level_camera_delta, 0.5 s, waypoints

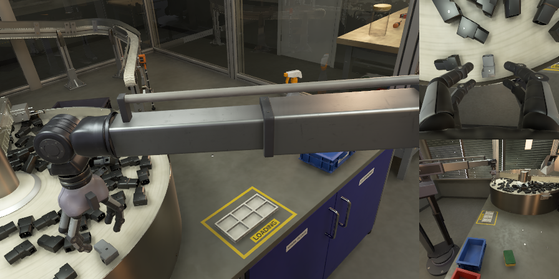R -294 530 488, 0 100 0, 69 0 72, 53, tips 18 -35 146, 18 34 146, -18 34 146, -18 -35 146. Camera 830, -5 53 84, 100 9 0

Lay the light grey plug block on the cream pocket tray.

R503500493500497500501t500499500i500500500m500500500r500500500
